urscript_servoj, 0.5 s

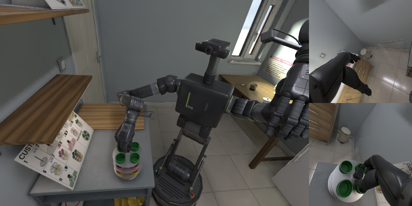R joints 61 46 -47 115 54 -89 39, 488 -191 195, 0 -1 -100, 97 23 0, 15, tips 14 26 125, 15 67 125, 7 45 69, -10 41 63, -21 40 56. L joints 131 40 -67 80 88 -115 40, 421 245 579, 0 0 -100, -100 0 0, 96, tips 15 12 123, 21 -106 124, 4 -106 125, -13 -107 122, -28 -104 102. Torso joints 325. Base. Camera 823 132 783, -72 -42 -56, -55 83 9
servoj([1.0670, 0.8050, -0.8130, 2.0015, 0.9359, -1.5498, 0.6754]) # right
rq_move(215) # right
set_thumb([0.014, 0.026, 0.125]) # right
set_index([0.015, 0.067, 0.125]) # right
set_middle([0.007, 0.045, 0.069]) # right
set_ring([-0.010, 0.041, 0.063]) # right
set_little([-0.021, 0.040, 0.056]) # right
servoj([2.2841, 0.7020, -1.1681, 1.4000, 1.5288, -2.0023, 0.6921]) # left
rq_move(0) # left
set_thumb([0.015, 0.012, 0.123]) # left
set_index([0.021, -0.106, 0.124]) # left
set_middle([0.004, -0.106, 0.125]) # left
set_ring([-0.013, -0.107, 0.122]) # left
set_little([-0.028, -0.104, 0.102]) # left
set_torso([0.325])
set_base([0.000, 0.000, 0.0000])

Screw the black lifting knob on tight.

servoj([1.0646, 0.8051, -0.8140, 2.0019, 0.9337, -1.5479, 0.6765]) # right
rq_move(201) # right
set_thumb([0.006, 0.023, 0.125]) # right
set_index([0.025, 0.069, 0.126]) # right
set_middle([0.007, 0.045, 0.068]) # right
set_ring([-0.010, 0.041, 0.062]) # right
set_little([-0.022, 0.040, 0.057]) # right
set_base([0.000, 0.000, 0.0002])
